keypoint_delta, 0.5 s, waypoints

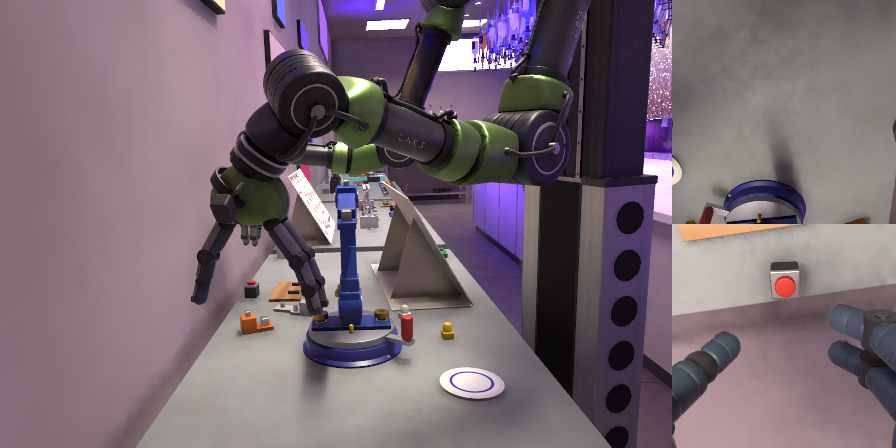R -222 253 1256, -12 99 1, -10 0 -100, 51, tips 0 -35 145, 12 33 147, -12 33 147. L -100 182 554, 0 100 0, -96 0 27, 126, tips 0 75 145, 12 -74 147, -12 -74 147. Base. Camera 415, -1 18 98, 100 4 0

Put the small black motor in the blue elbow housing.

R486635500502499506493499498t500500500i500500500m500499500 L500500500 B500500500
